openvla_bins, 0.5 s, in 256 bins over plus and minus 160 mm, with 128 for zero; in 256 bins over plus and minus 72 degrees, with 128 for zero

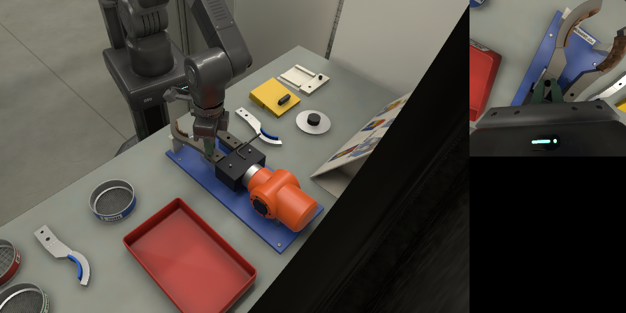R -61 -24 842, -2 65 76, 17 -74 65, 12. Base. Camera 723, 2 -65 -76

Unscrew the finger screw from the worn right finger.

128 128 129 130 63 53 20 128 128 128
